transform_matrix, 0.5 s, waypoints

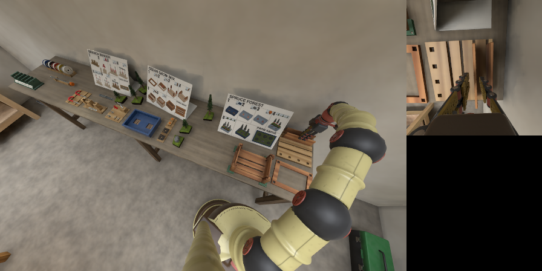R 810 -27 105, -1 0 -100, 96 28 -1, 26. Base. Camera 35 232 928, 37 30 -88, 62 -78 0
matrix: -0.277 0.961 -0.009 0.810 0.961 0.277 -0.001 -0.027 0.002 -0.009 -1.000 0.105; gripper: 0.026
base: 0.000 0.000 0.000

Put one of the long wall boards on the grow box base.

matrix: -0.280 0.960 0.001 0.811 0.960 0.280 0.001 -0.026 0.001 0.001 -1.000 0.078
